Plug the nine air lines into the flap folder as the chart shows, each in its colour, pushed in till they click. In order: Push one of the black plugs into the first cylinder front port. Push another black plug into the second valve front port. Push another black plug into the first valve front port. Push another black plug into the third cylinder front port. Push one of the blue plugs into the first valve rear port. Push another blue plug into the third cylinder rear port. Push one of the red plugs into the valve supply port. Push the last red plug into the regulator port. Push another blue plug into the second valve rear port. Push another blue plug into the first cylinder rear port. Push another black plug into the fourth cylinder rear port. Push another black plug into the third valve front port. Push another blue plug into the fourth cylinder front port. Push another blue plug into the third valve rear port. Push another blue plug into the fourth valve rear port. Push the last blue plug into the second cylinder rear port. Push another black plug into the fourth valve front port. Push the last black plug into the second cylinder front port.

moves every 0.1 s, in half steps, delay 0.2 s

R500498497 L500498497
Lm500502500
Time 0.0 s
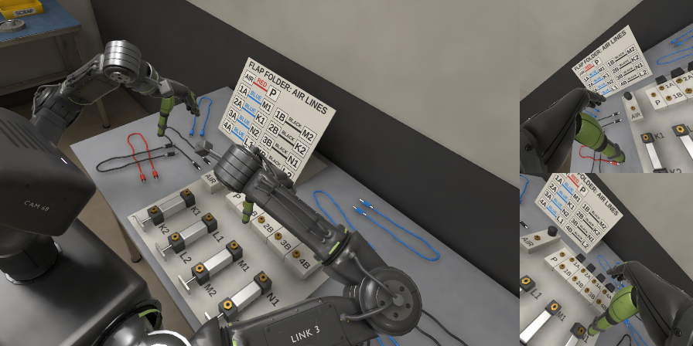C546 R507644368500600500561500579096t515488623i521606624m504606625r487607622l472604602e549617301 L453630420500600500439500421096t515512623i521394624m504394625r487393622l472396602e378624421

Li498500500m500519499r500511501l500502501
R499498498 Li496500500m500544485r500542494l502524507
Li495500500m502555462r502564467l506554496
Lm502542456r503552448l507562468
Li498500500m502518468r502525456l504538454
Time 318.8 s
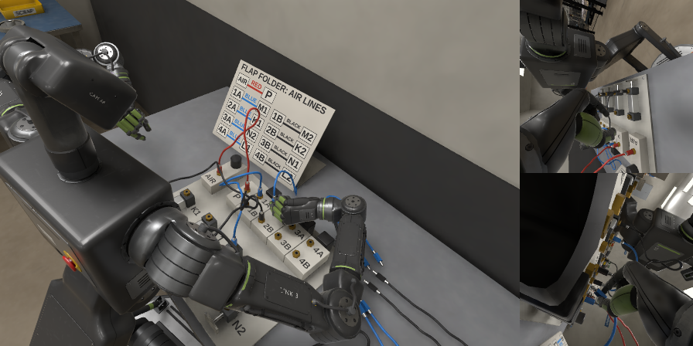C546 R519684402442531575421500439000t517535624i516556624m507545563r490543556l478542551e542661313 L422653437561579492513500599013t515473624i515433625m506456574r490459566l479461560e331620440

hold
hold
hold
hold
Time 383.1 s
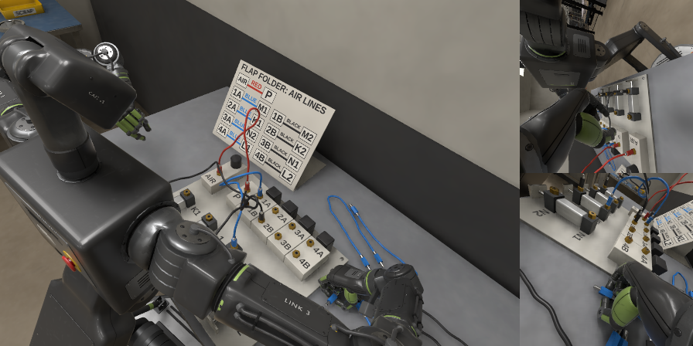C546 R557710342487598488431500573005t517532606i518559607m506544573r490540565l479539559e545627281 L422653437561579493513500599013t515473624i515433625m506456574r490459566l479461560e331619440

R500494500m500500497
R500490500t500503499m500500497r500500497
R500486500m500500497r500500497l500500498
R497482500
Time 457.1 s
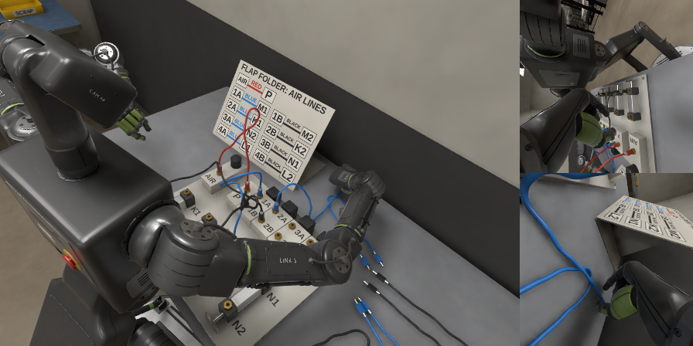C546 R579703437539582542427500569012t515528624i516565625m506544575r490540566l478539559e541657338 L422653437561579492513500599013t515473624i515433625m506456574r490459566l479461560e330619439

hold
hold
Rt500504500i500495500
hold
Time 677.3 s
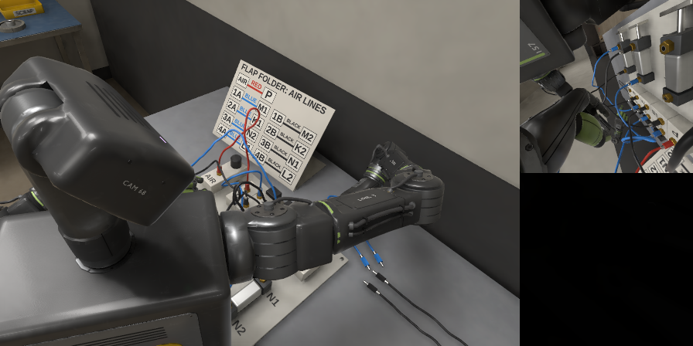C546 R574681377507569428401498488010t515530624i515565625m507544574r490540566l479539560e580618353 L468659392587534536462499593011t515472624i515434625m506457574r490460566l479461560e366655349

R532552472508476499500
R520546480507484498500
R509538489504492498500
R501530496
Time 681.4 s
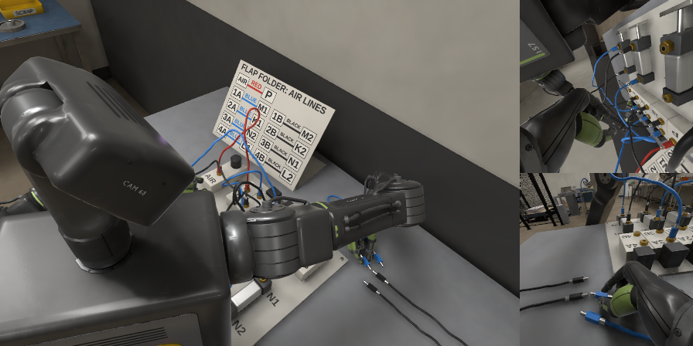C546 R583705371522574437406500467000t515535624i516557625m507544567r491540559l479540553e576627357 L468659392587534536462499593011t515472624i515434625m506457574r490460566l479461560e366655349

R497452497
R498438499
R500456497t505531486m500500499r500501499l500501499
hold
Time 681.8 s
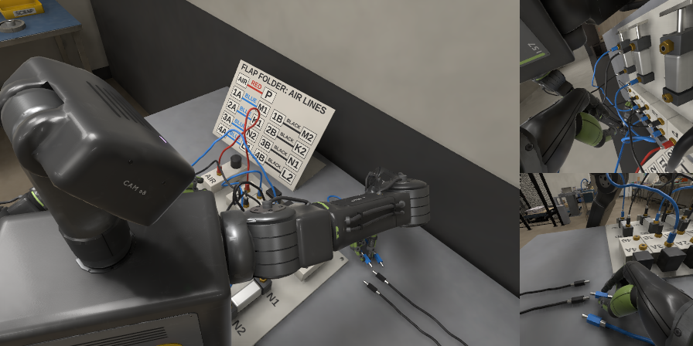C546 R583700371522574437406500467001t515535624i516557625m507545564r490541557l479541552e578623355 L468659392587534536462499593011t515472624i515434625m506457574r490460566l479461560e366655349

hold
hold
hold
R497496497
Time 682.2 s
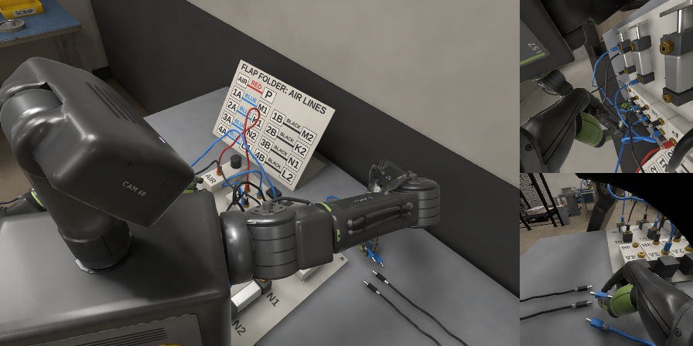C546 R583694371522574437406501467001t515535624i516557625m507545563r490542556l478542551e579621353 L468659392587534536462499593011t515472624i515434625m506457574r490460566l479461560e366655349

R497494497502500501500
R494488498509498511500 L494494489
R493480496518496521500 L489490482
R492474493523496525500 L487490478
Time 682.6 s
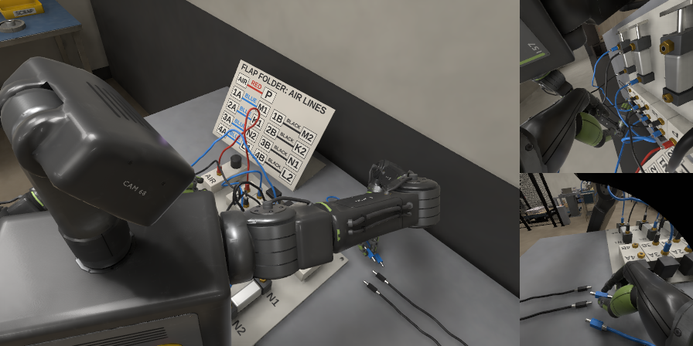C546 R583694371521575438406499467001t515535624i516557625m507545563r490542556l478542551e579620352 L468659392587534536462499593011t515472624i515434625m506457574r490460566l479461560e366655349

R491474495524496527500 L486490477500498500500
R490476496524498527500 L484488478
R490476496526498525500 L486488480
R490476496526498525500 L487490481
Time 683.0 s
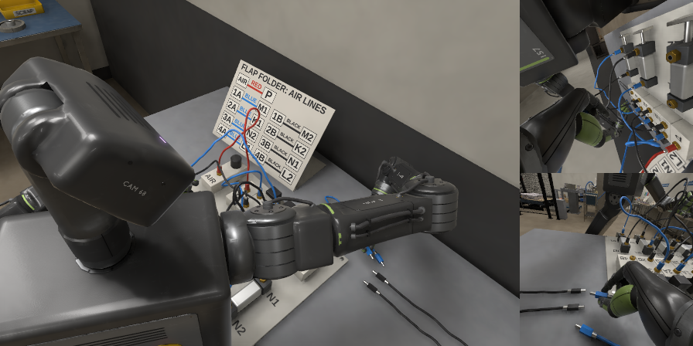C546 R581690371507588452408487463001t515535624i516557625m507545563r490542556l478542551e583615346 L465657388586535537461499592011t515472624i515434625m506457574r490460566l479461560e362655346

R488476495526500525500 L486490480
R488478495527502524500 L486490480498498499500
R487480494526502522500 L487488478
R484480494527502521500 L486488477
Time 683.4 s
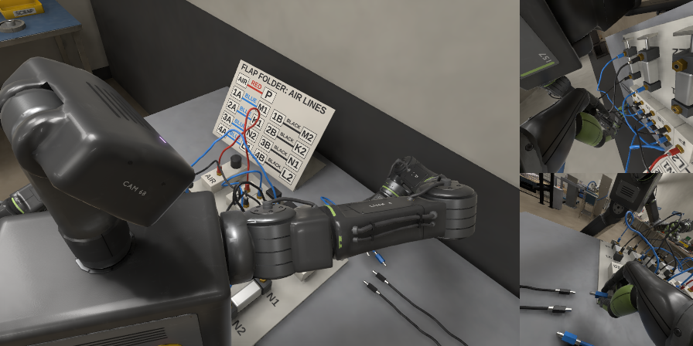C546 R578686371490595470412478459001t515535624i516557625m507545563r490542556l478542551e585609339 L463655384586535537461499592011t515472624i515434625m506457574r490460566l479461560e359655344

R483480495530504521500 L486490480
R481480494530506521500e506484463 L486490480501498498500
R480482496530508521500 L486490480
R478484494530508518500 L492494485
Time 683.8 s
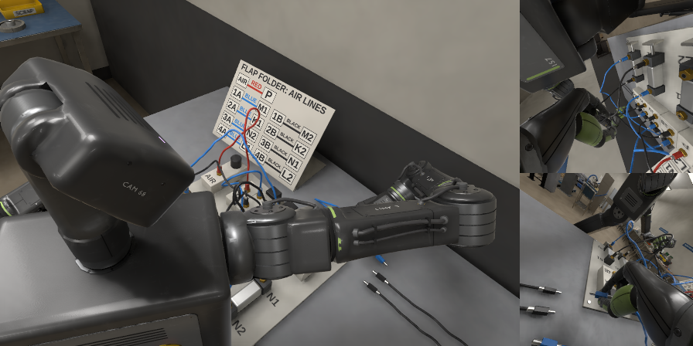C546 R574682372475596491415473455001t515535624i516557625m507545563r490542556l478542551e586604332 L460653380586534538460500592011t515472624i515434625m506457574r490460566l479461560e355654341

R477486493529510515500
R474488496531512514500 L498498499
R471488496532514512500 L498498499
R470490495532514509500
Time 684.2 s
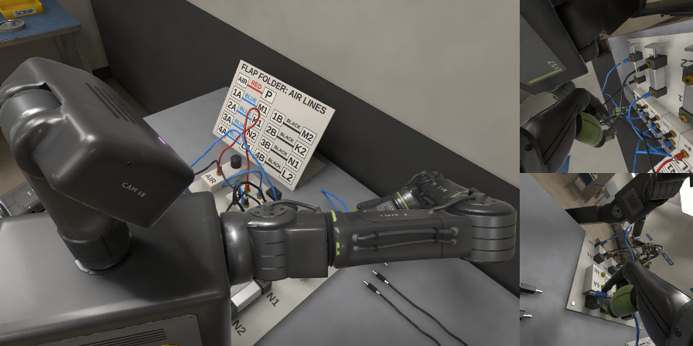C546 R569679372463592515415473455001t515535624i516557625m507545563r490542556l478542551e587600323 L459652378586534538459500591011t515472624i515434625m506457574r490460566l479461560e353654339

R467492495530516508500
R466494494530518505500
R463496494530520502500
R461496495528522498500e487498436
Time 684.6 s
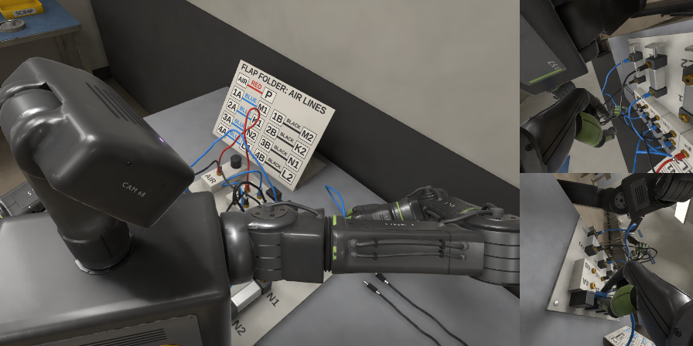C546 R561677372461581543411478460001t515535624i516557625m507545563r490542556l478542551e585595309 L459652378586534538459500591011t515472624i515434625m506457574r490460566l479461560e353654339

R459498496525524495500
R456500496524526491500
R454502497521526489500
R455502500518526486500
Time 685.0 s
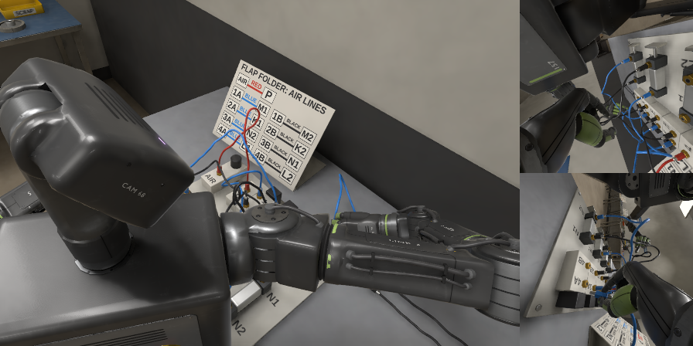C546 R554677372471573562405486472001t515535624i516557625m507545563r490542556l478542551e583595299 L459652378586534538459500591011t515472624i515434625m506457574r490460566l479461560e353654339

R457504500514524483500
R467508501508514488500
R479512503
R486514507
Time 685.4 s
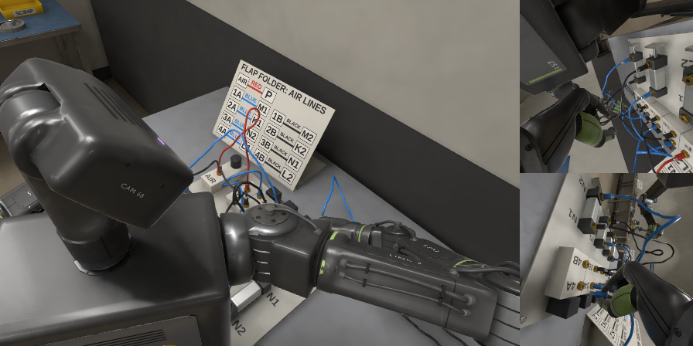C546 R546678373491567574401499489001t515535624i516557625m507545563r490542556l478542551e579594288 L459652377586534538459500591011t515472624i515434625m506457574r490460566l479461560e353654339

R489512506500500500500
R492506503
hold
hold
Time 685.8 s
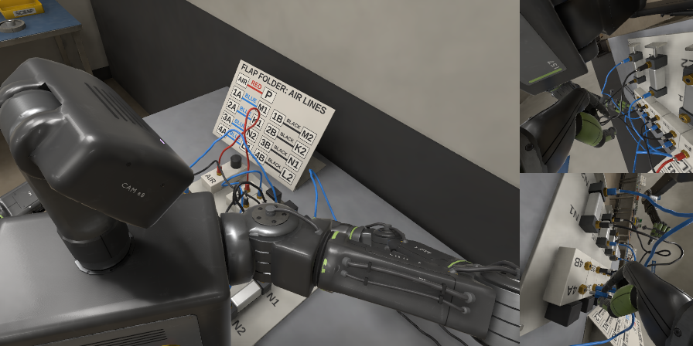C546 R543681374492567574401500490001t515535624i516557625m507545563r490542556l478542551e580596289 L459652378586534538459500591011t515472624i515434625m506457574r490460566l479461560e353654339

hold
hold
hold
hold
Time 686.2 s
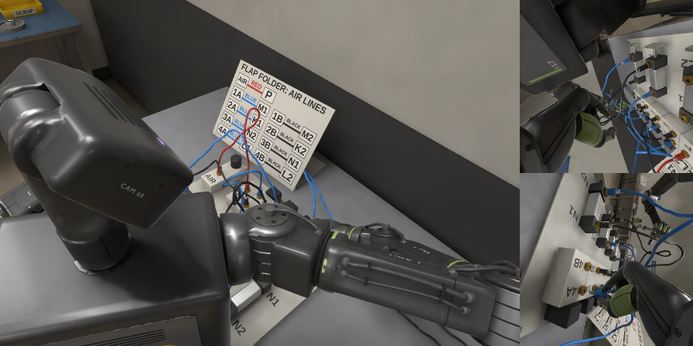C546 R543681374492567574401500489001t515535624i516557625m507545563r490542556l478542551e580596289 L459652377586534538459500591011t515472624i515434625m506457574r490460566l479461560e353654339

L497498500
R499500502
L496498502
L497498500
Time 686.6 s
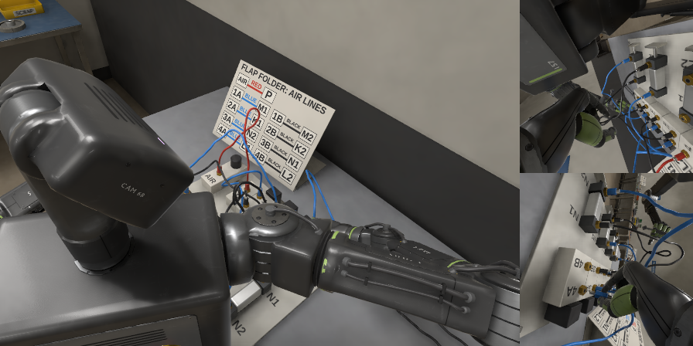C546 R543681374492567574401500489001t515535624i516557625m507545563r490542556l478542551e580596289 L459652378586534538459500591011t515472624i515434625m506457574r490460566l479461560e353654339

hold
hold
hold
hold
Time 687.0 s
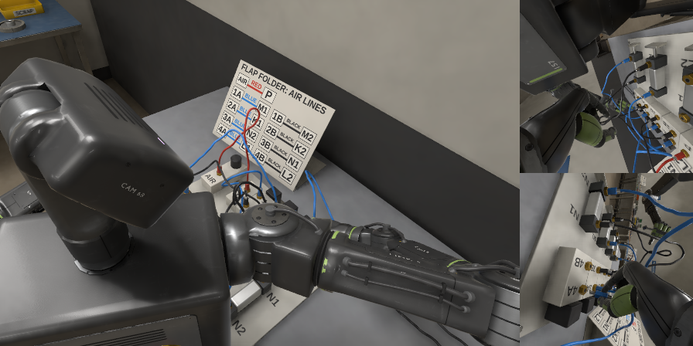C546 R543681375492567574401500489001t515535624i516557625m507545563r490542556l478542551e580597289 L459652378586534538459500591011t515472624i515434625m506457574r490460566l479461560e353654339

hold
hold
hold
hold
hold
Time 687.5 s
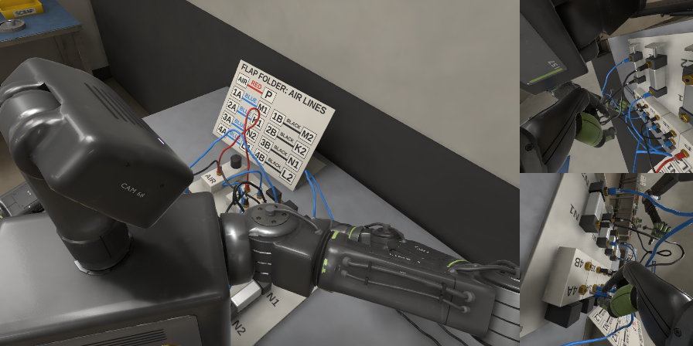C546 R543681375492567574401500489001t515535624i516557625m507545563r490542556l478542551e580597289 L459652378586534538459500591011t515472624i515434625m506457574r490460566l479461560e353654339

hold
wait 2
R498504496509500502500
R498508493516500506500
R501510493520500507500
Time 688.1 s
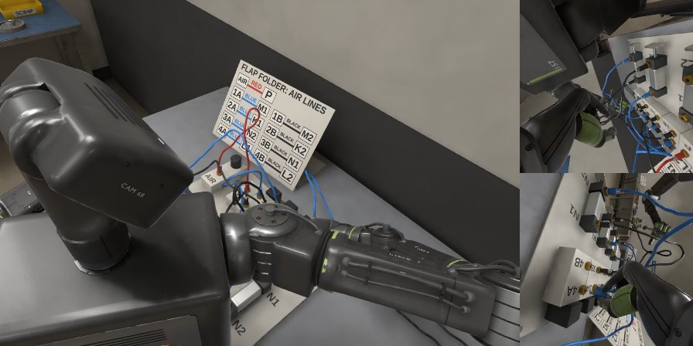C546 R543681375492567574401500489001t515535624i516557625m507545563r490542556l478542551e580597289 L459652378586534538459500591011t515472624i515434625m506457574r490460566l479461560e353654339

R501510493519500509500
R498506496512500505500
hold
hold
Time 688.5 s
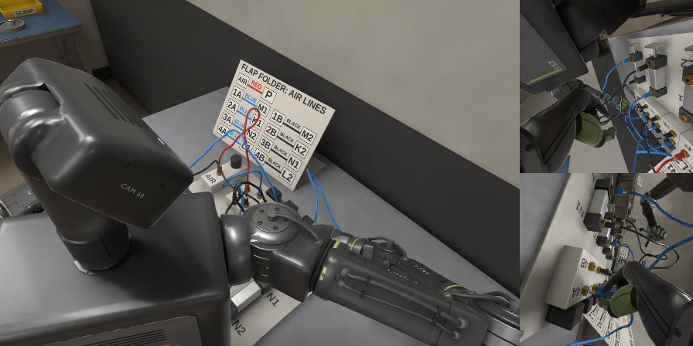C546 R543683373489556582401496489001t515535624i516557625m507545563r490542556l478542551e578606282 L459652378586534538459500591011t515472624i515434625m506457574r490460566l479461560e353654339

hold
hold
hold
hold
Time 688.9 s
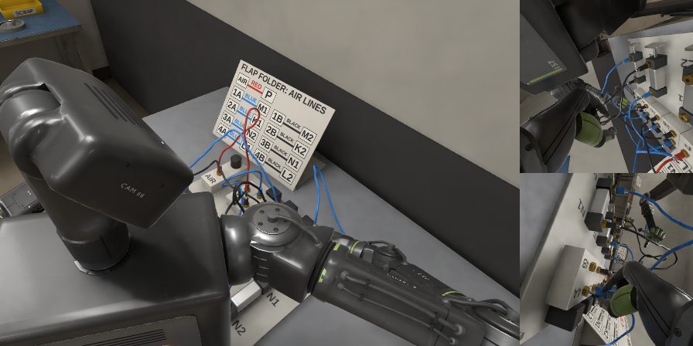C546 R543684373489554583401496489001t515535624i516557625m507545563r490542556l478542551e578607282 L459652378586534538459500591011t515472624i515434625m506457574r490460566l479461560e353654339

hold
hold
hold
hold
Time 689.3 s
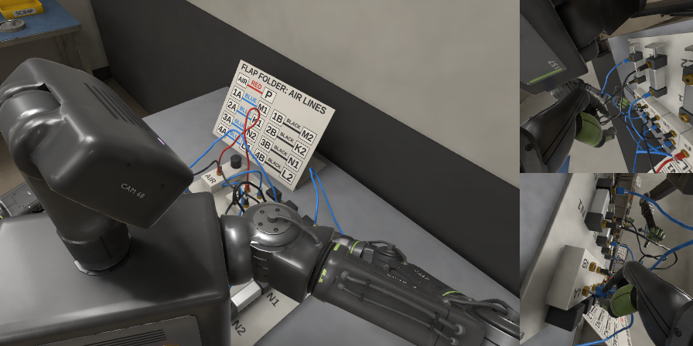C546 R543684373489555583401496489001t515535624i516557625m507545563r490542556l478542551e578607282 L459652378586534538459500591011t515472624i515434625m506457574r490460566l479461560e353654339

Rt506531486r499501500
hold
hold
hold
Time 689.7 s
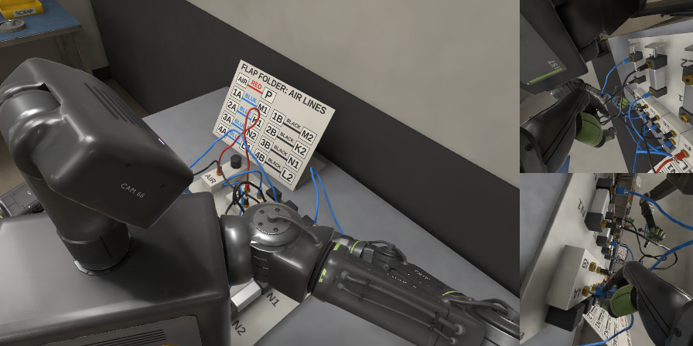C546 R543684373489555583401496489001t516535624i516557625m507545563r490542556l478542551e578607282 L459652378586534538459500591011t515472624i515434625m506457574r490460566l479461560e353654339

hold
hold
Rt502531485
R499500502
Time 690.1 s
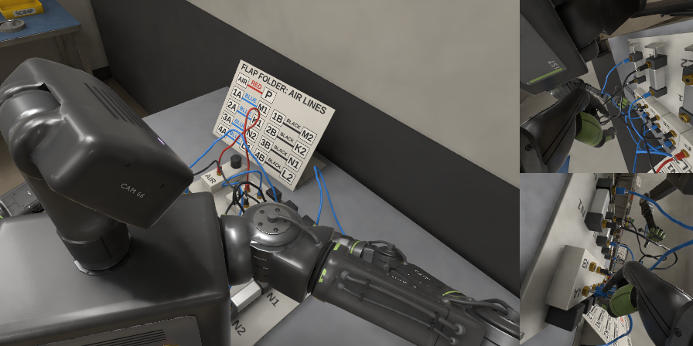C546 R543684373489555583401496489001t518535624i516556625m507545563r489543556l478542551e578607282 L459652378586534538459500591011t515472624i515434625m506457574r490460566l479461560e353654339

R499502502
R497504500
R498506499
R498506499
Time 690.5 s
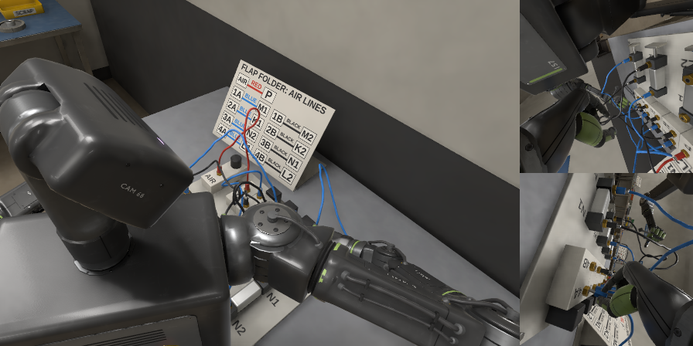C546 R543684374489555583401496489001t518535624i516557625m507545563r489543556l478542551e578608282 L459652378586534538459500591011t515472624i515434625m506457574r490460566l479461560e353654339

R498508499
R500510500
R502510501
Rt504530487
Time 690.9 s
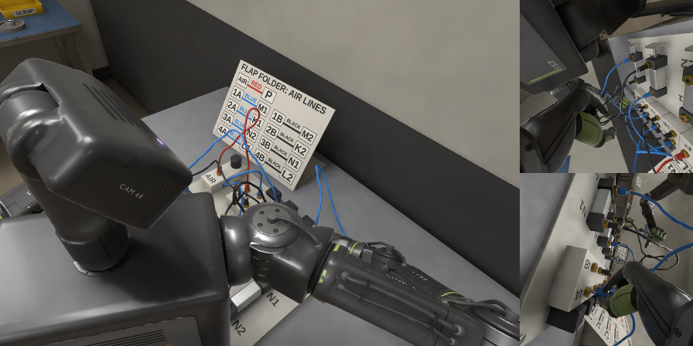C546 R543685373488554583401496489001t516535624i516557625m507545563r489543556l478542551e578608282 L458652377586534538459500591011t515472624i515434625m506457574r490460566l479461560e353654339

hold
hold
hold
hold
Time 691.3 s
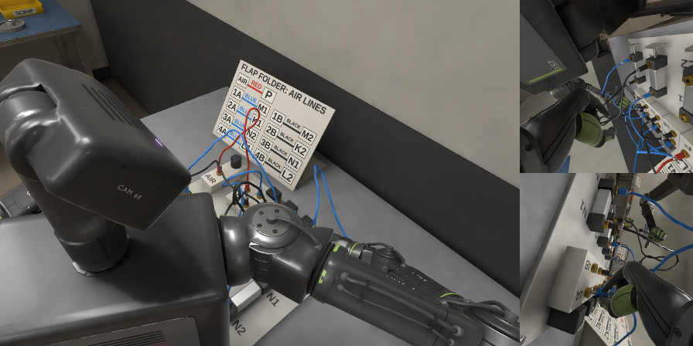C546 R543685373488554583401496489000t514536624i516557626m507545563r489543556l478542551e578609282 L458652377586534538459500591011t515472624i515434625m506457574r490460566l479461560e353654339

hold
R503504503
R503500503
R503496503
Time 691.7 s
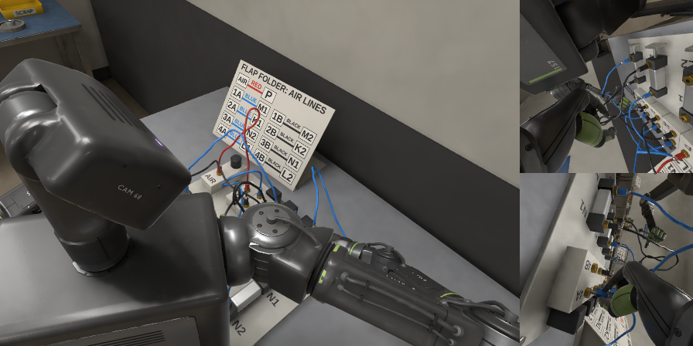C546 R543685373488554583401495489000t514536624i516558626m507545563r489543556l478542551e578609282 L458652377586534538459500591011t515472624i515434625m506457574r490460566l479461560e353654339

R502492501e497500495
hold
hold
hold
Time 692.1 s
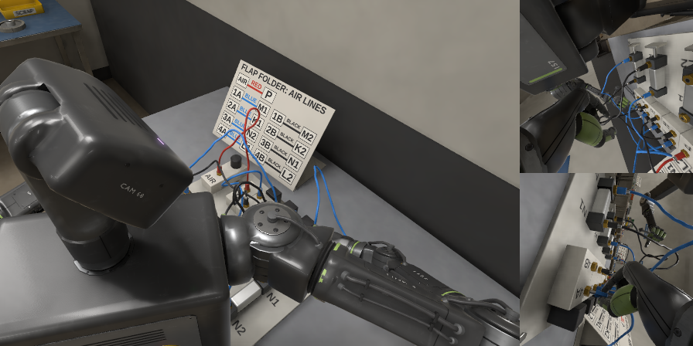C546 R544684374489555583401496489001t516535624i516557625m507545563r489543556l478542551e578608282 L459652378586534538459500591011t515472624i515434625m506457574r490460566l479461560e353654339

hold
hold
hold
hold
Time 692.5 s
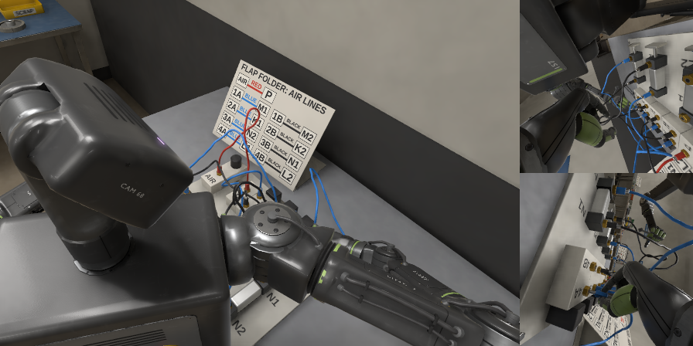C546 R543684374489555583401496489001t516535624i516557625m507545563r489543556l478542551e577608282 L459652378586534538459500591011t515472624i515434625m506457574r490460566l479461560e353654339

R500498500
hold
R497500500
R497502500
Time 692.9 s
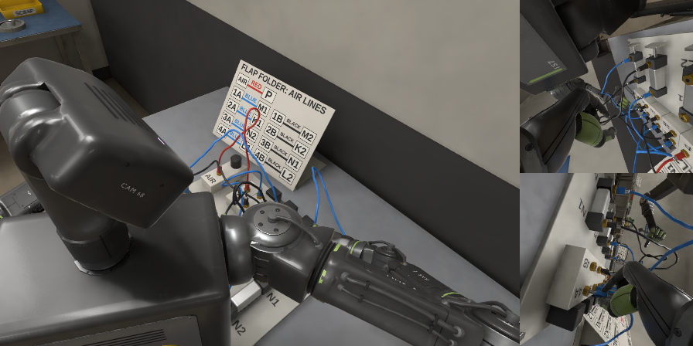C546 R544684374489555583401496489001t516535624i516557625m507545563r489543556l478542551e577608282 L459652378586534538459500591011t515472624i515434625m506457574r490460566l479461560e353654339

R497502500
R498504499
R500504500
R499504502
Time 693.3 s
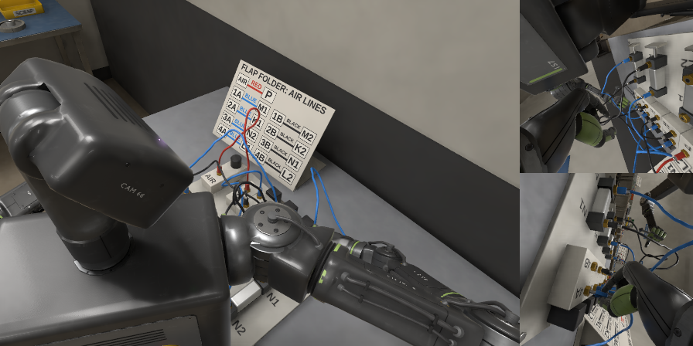C546 R543685374489555583401496489001t516535624i516557625m507545563r489543556l478542551e578609282 L459652378586534538459500591011t515472624i515434625m506457574r490460566l479461560e353654339

R498504499
hold
R498502499
hold
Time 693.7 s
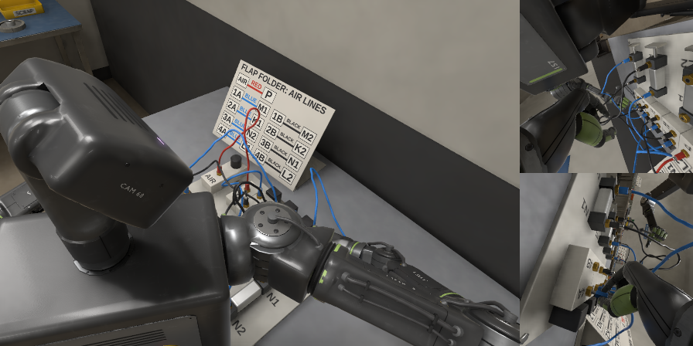C546 R543686374489554583401496489001t515535624i516557625m507545563r489543556l478542551e578609282 L459652378586534538459500591011t515472624i515434625m506457574r490460566l479461560e353654339

hold
R500504500500500503500
R500508500499500504500
R500512500499500504500
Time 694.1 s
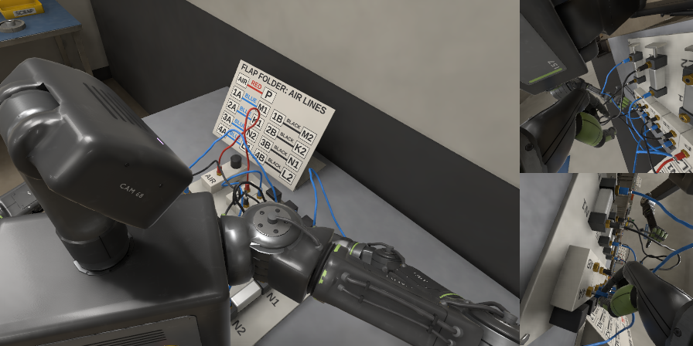C546 R543686374489554583401496489001t515535624i516557625m507545563r489543556l478542551e578610282 L459652378586534538459500591011t515472624i515434625m506457574r490460566l479461560e353654339

R500514500498502506500t506530486i506469483
R502516501498502506500
R503518503499500504500
R503520503499500504500
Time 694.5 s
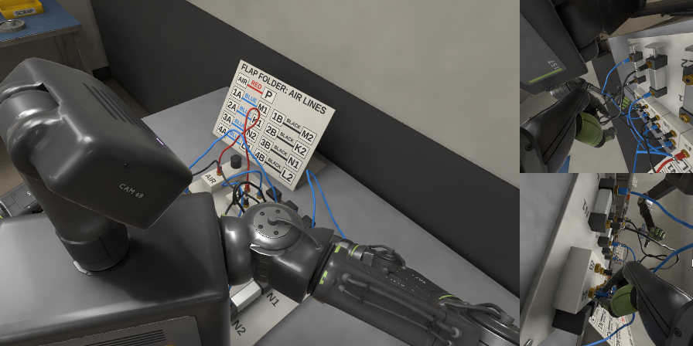C546 R543687373486554583401492489000t513536624i516557625m507545563r489543556l478542551e578612283 L459652377586534538459500591011t515472624i515434625m506457574r490460566l479461560e353654339

R503518503496500505500
R503514503t507530486i506469484
hold
hold
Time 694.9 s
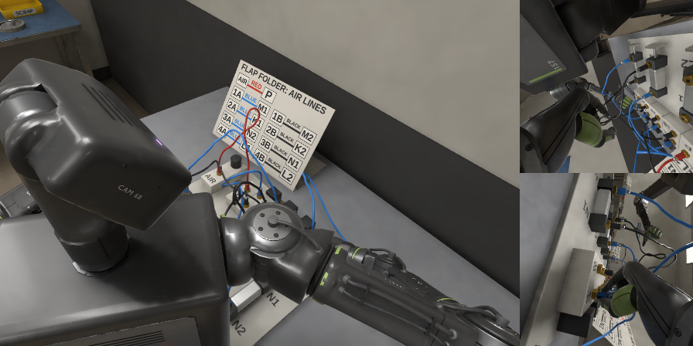C546 R544689373484553583401487489000t511536623i516557625m507545563r489543556l478542551e578614283 L459652377586534538459500591011t515472624i515434625m506457574r490460566l479461560e353654339

hold
hold
R500504503
R500498503
R500496503
